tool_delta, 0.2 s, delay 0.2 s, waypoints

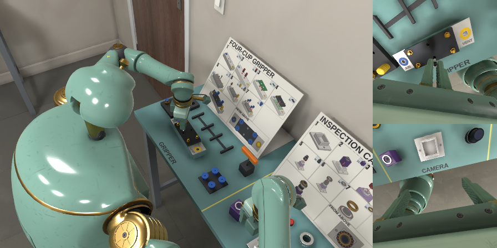R 184 832 372, -1 100 0, 50 0 -87, 110. L -12 938 864, 0 100 0, -21 0 -98, 9. Base. Camera 1828, 0 73 68, 100 0 0

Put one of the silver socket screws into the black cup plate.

R500500500500502500500 L499500508500500500492 B500500500
